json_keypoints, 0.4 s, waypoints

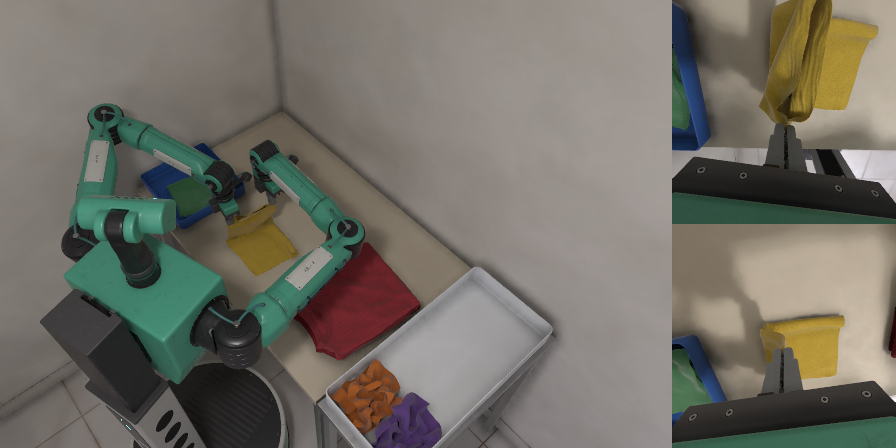R 585 54 159, 0 -1 -100, -31 -95 1, 2. L 450 125 148, -1 0 -100, -44 -90 0, 2. Base. Camera -297 -754 1543, 52 33 -79, 53 -85 0
{"right": {"points": [584.7, 55.3, 278.6, 588.0, 64.2, 158.5, 581.2, 43.6, 158.8]}, "left": {"points": [450.4, 124.8, 268.3, 444.7, 115.2, 148.3, 454.4, 134.9, 148.3]}, "base": [0.0, 0.0, 0.000]}

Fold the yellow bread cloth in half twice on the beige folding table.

{"right": {"points": [573.4, 26.0, 258.3, 576.3, 33.8, 138.1, 569.2, 14.9, 138.4]}, "left": {"points": [441.3, 95.3, 248.7, 435.2, 86.5, 128.7, 445.6, 103.7, 128.6]}}
